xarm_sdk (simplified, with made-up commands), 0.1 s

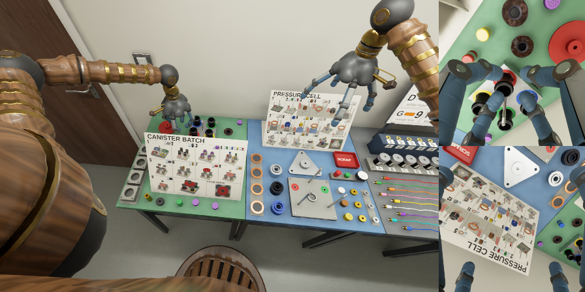R 750 -213 1236, 0 0 -100, 0 100 0, 195, tips 0 -110 179, 109 0 179, 0 109 179, -109 0 179. L 657 409 990, 0 0 -100, -18 98 0, 40, tips 0 29 178, 30 0 178, 0 -30 178, -29 0 178. Base. Camera 107 24 1721, 54 18 -82, 31 -95 0
right.set_servo_cartesian([750.3, -213.4, 1236.5, -179.9, -0.1, -180.0])
right.set_gripper_position(850)
right.move_thumb(0.0, -109.6, 178.9)
right.move_index(109.4, -0.1, 179.0)
right.move_middle(0.0, 109.4, 179.0)
right.move_ring(-109.4, 0.0, 179.0)
left.set_servo_cartesian([656.6, 408.9, 990.2, -179.9, 0.1, -169.5])
left.set_gripper_position(173)
left.move_thumb(0.0, 29.3, 178.1)
left.move_index(30.4, -0.2, 177.7)
left.move_middle(0.2, -30.0, 177.9)
left.move_ring(-29.5, 0.0, 177.8)
base.move(0.0, 0.0, 0.0)

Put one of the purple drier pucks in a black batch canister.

right.set_servo_cartesian([750.4, -213.6, 1236.0, -179.9, -0.1, -180.0])
right.move_index(109.3, -0.1, 179.0)
right.move_middle(0.0, 109.3, 179.0)
right.move_ring(-109.3, -0.1, 179.0)
left.set_servo_cartesian([639.2, 453.3, 974.3, -179.9, 0.0, -163.0])
left.set_gripper_position(183)
left.move_thumb(0.0, 31.1, 178.4)
left.move_index(30.7, -0.3, 178.5)
left.move_middle(0.2, -31.1, 178.8)
left.move_ring(-30.5, 0.0, 179.1)
base.move(-0.1, 0.1, 0.0)
